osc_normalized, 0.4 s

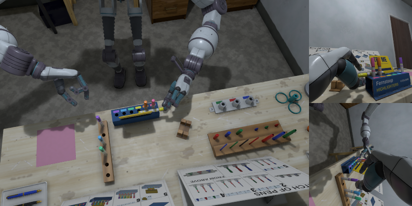R 724 -89 186, 60 37 -71, -52 85 0, 16, tips 21 32 153, 23 84 155, 9 54 93. L 703 267 75, 61 -61 -50, -70 -12 -71, 16, tips 21 -32 153, 23 -83 155, 9 -55 93. Base. Camera 1138 203 987, -44 1 -90, 1 100 1

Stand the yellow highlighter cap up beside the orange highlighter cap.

[0.000, 0.000, 0.000, 0.000, 0.000, 0.000, 0.72, 0.000, 0.000, 0.000, 0.000, 0.000, 0.000, 0.000, 0.000, 0.000, 0.039, -0.038, -0.028, -0.002, 0.010, -0.014, 0.72, 0.000, 0.000, 0.000, 0.000, 0.000, 0.000, 0.000, 0.000, 0.000, 0.000, 0.000, 0.000]
